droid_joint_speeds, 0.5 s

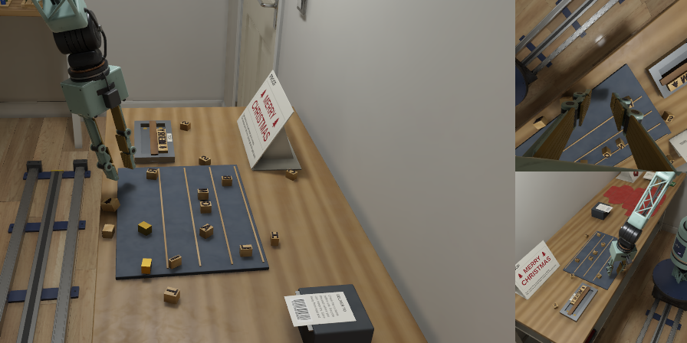R joints -20 35 107 -21 37 -48, 765 189 74, 12 -18 -98, 99 -8 14, 46. Torso joints 6. Base. Camera -185 -690 820, 77 40 -51, 50 -86 7

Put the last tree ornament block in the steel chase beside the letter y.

[-0.06, -0.17, 0.49, -0.48, -0.35, 0.13, 0.74, 0.000, 0.000, 0.000, 0.000]
